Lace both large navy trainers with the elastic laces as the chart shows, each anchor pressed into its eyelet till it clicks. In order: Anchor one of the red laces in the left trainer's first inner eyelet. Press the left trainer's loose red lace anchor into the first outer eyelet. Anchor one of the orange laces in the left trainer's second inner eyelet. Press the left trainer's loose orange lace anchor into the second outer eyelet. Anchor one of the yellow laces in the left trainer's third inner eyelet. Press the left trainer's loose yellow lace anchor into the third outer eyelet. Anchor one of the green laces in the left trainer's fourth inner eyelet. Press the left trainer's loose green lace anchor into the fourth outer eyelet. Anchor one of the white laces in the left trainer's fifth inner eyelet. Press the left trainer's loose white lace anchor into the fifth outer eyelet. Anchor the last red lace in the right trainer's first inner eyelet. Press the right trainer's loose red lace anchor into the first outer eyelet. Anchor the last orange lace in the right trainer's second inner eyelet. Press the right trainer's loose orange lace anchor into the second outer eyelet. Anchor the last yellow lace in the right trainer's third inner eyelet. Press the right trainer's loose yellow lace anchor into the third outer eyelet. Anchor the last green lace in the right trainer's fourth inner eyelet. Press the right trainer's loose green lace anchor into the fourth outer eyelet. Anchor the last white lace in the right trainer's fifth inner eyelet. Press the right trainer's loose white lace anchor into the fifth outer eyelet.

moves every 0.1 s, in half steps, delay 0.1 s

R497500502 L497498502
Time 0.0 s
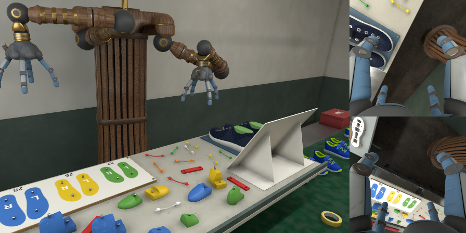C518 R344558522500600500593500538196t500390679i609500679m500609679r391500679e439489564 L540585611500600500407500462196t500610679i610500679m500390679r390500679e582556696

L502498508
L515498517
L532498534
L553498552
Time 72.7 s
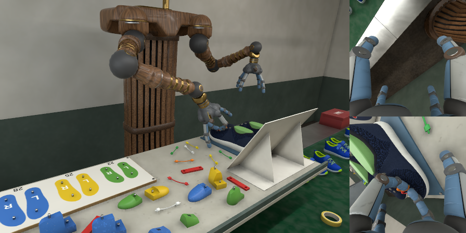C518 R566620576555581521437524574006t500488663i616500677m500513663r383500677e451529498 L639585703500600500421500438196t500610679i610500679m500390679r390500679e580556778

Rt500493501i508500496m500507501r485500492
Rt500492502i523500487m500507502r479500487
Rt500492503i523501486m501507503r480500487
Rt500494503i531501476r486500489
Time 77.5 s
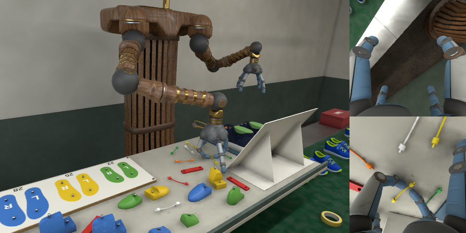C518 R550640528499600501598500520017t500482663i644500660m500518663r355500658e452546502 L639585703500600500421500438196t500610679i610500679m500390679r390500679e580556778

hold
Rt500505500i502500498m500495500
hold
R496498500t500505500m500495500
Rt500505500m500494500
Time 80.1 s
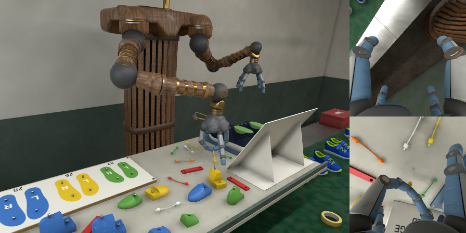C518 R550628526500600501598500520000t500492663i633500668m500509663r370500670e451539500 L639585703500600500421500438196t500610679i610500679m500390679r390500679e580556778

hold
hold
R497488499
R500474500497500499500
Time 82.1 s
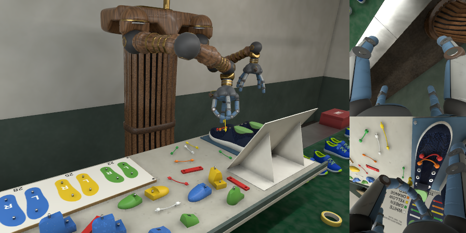C518 R570603567495590458599500488000t500492663i636500666m500509663r369500669e510511518 L639585703500600500421500438196t500610679i610500679m500390679r390500679e580556778

R512528521500494500500
R517522525493486504500
R518514526490482506500
R518506526486476508500
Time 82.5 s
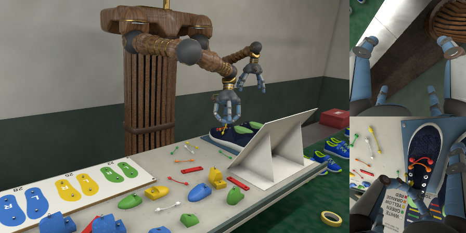C518 R573610570496591458599500489000t500492663i636500666m500509663r369500669e514516521 L639585703500600500421500438196t500610679i610500679m500390679r390500679e580556778

R517502525486474508500e547488544
R514502524487476510500e545488543
R510502517490484506500e536492537
R506502510495490503500
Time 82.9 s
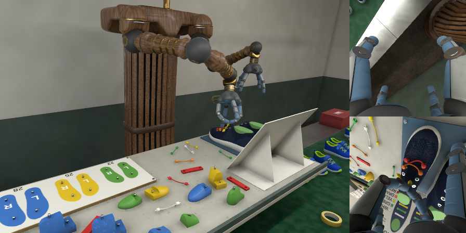C518 R578611575498586449600507507000t500492663i636500666m500509663r369500669e524514530 L639585703500600500421500438196t500610679i610500679m500390679r390500679e580555778

R503496505498494501500
hold
R496500500
hold
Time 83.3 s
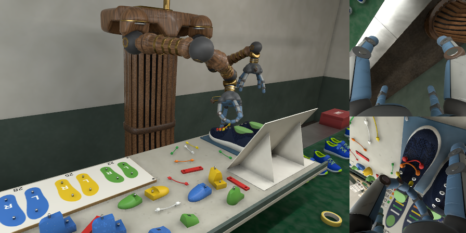C518 R579611577499584446599509512000t500492663i636500666m500509663r369500669e527514533 L639585703500600500421500438196t500610679i610500679m500390679r390500679e580556778

hold
hold
hold
hold
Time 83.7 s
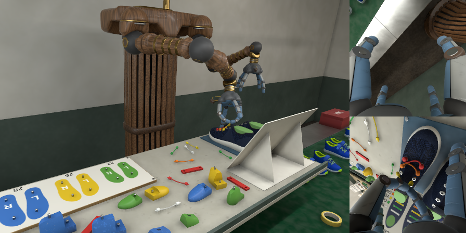C518 R579611577499584446599509512000t500492663i636500666m500509663r369500669e527514533 L639585703500600500421500438196t500610679i610500679m500390679r390500679e580556778

R496500500
R497502502
R498504501
R497504499
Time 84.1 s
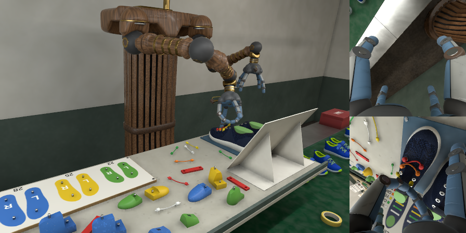C518 R579612577499584446599509512000t500492663i636500666m500509663r369500669e527514533 L639585703500600500421500438196t500610679i610500679m500390679r390500679e580556778

R497504499
hold
R496502505
R496500509
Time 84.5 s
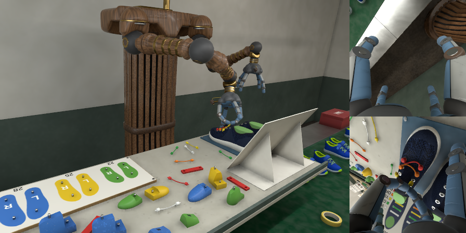C518 R579613577499584446599509512000t500492663i636500666m500509663r369500669e527515533 L639585703500600500421500438196t500610679i610500679m500390679r390500679e580556778

R499500510
R498502508
R498502508
R497502507
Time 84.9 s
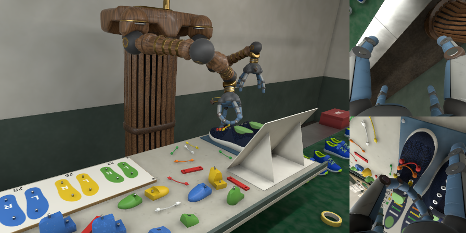C518 R580613578499584446599509512000t500492663i636500666m500509663r369500669e528516534 L639585703500600500421500438196t500610679i610500679m500390679r390500679e580556778

R497502507
hold
R497498499
R497498495
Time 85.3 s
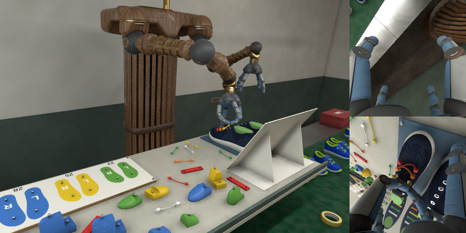C518 R580614580499584446599509512000t500492663i636500666m500509663r369500669e529517535 L639585703500600500421500438196t500610679i610500679m500390679r390500679e580556778

R495498496
R496498498
hold
hold
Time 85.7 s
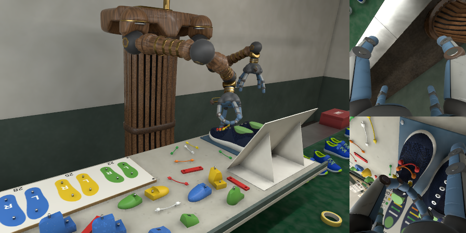C518 R579613579499584446599509512000t500492663i636500666m500509663r369500669e528516534 L639585703500600500421500438196t500610679i610500679m500390679r390500679e580556778

hold
R497502499
R496504498
R495508496
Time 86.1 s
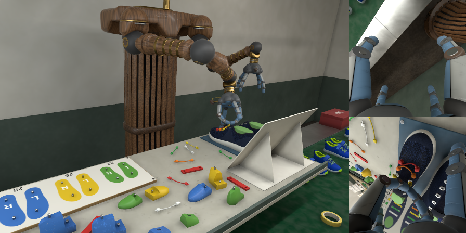C518 R580614579499584446599509512000t500492663i636500666m500509663r369500669e528516534 L639585703500600500421500438196t500610679i610500679m500390679r390500679e580556778

R497510495
R496510493
R496512493
R494514494
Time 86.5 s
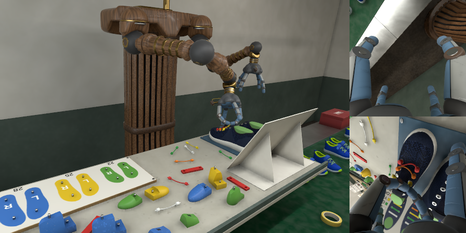C518 R580614578499584446599509512000t500492662i636500666m500509663r369500669e528517534 L639585703500600500421500438196t500610679i610500679m500390679r390500679e580556778

R495512496
R493512497
hold
R497500499
